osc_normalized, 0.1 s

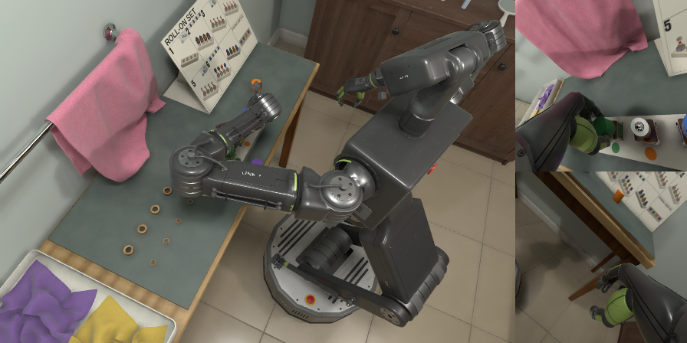R 317 -382 716, 0 0 -100, 87 49 0, 33, tips 15 23 124, 23 71 125, 6 71 125, -10 41 66, -21 39 60. L 415 187 890, 0 0 -100, -65 -76 0, 17, tips 16 -24 124, 16 -69 125, 7 -44 65, -9 -41 57, -21 -40 52. Base. Camera -45 611 1836, 31 -39 -87, -71 -70 6

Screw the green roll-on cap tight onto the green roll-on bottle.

[0.000, 0.000, 0.000, 0.000, 0.000, 0.000, 0.31, 0.000, 0.000, 0.000, 0.000, 0.000, 0.000, 0.000, 0.000, 0.000, 0.000, 0.000, 0.000, 0.000, 0.000, 0.000, 0.001, -0.004, 0.002, 0.002, 0.000, -0.055, 0.96, 0.000, 0.000, 0.000, 0.000, 0.000, 0.000, 0.000, -0.006, -0.005, -0.006, -0.004, -0.002, -0.003, -0.006, -0.008, 0.000, 0.000, 0.000]
